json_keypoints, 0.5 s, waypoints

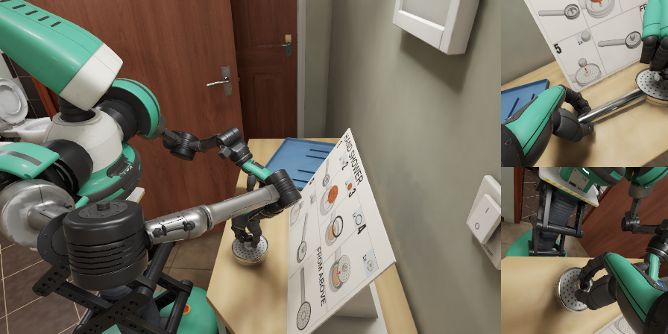R 439 -67 49, 0 0 -100, -79 61 0, 20, tips 15 29 124, 24 63 125, 6 65 125, -10 43 56, -22 42 51. L 452 108 19, -3 -34 -94, -100 9 0, 19, tips 15 -30 125, 24 -63 126, 6 -64 125, -10 -43 56, -22 -42 51. Base. Camera 558 -614 611, -15 83 -53, 99 13 -8
{"right": {"points": [438.5, -66.5, 168.5, 454.5, -79.2, 48.6, 422.9, -55.0, 48.4], "thumb": [14.9, 29.1, 124.4], "index": [23.6, 62.8, 125.0], "middle": [6.3, 65.0, 125.3], "ring": [-10.3, 43.0, 56.1], "little": [-22.0, 42.1, 50.9]}, "left": {"points": [455.2, 149.1, 131.5, 432.3, 110.1, 18.7, 471.0, 106.7, 18.7], "thumb": [14.7, -29.6, 124.7], "index": [24.3, -63.2, 125.7], "middle": [6.0, -63.8, 124.9], "ring": [-10.2, -42.9, 55.8], "little": [-21.9, -41.8, 50.8]}, "base": [0.0, 0.0, 0.000]}

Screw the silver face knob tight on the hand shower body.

{"right": {"points": [437.4, -66.4, 167.3, 461.7, -72.3, 47.4, 413.7, -61.8, 47.2], "thumb": [14.9, 23.3, 124.7], "index": [23.8, 68.9, 125.1], "middle": [6.7, 70.4, 125.4], "ring": [-10.6, 42.4, 55.9], "little": [-21.5, 42.0, 51.0]}, "left": {"points": [454.6, 147.5, 131.3, 439.0, 107.7, 18.5, 462.8, 105.5, 18.5], "thumb": [17.3, -46.7, 119.6], "index": [22.3, -52.3, 122.5], "middle": [5.6, -57.8, 122.3], "ring": [-10.7, -42.5, 55.9], "little": [-21.3, -41.4, 51.2]}, "base": [0.0, 0.1, 0.000]}
